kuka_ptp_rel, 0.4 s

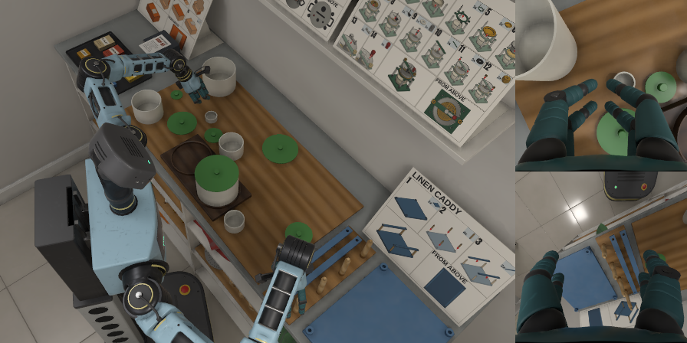R joints 102 62 -81 112 -77 106 143, 420 -249 275, 0 0 -100, 0 100 0, 112, tips 19 -66 131, 19 66 131, -19 66 131, -19 -66 131. L joints 66 112 -88 93 -70 47 -116, 347 627 94, 41 0 -91, 1 -100 0, 11, tips 19 14 131, 19 -13 131, -19 -13 131, -19 13 131. Torso joints 680. Base. Camera 189 -650 1492, 17 53 -83, 97 -25 4

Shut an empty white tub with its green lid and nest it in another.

R: PTP_REL {A1 -0.02, A2 -0.03, A3 -0.02, A4 -0.08, A5 -0.02, A6 -0.01, A7 -0.05}
L: PTP_REL {A1 3.98, A2 -1.04, A3 -8.08, A4 -16.19, A5 11.87, A6 2.42, A7 -17.76}
L: GRIP(14.6)
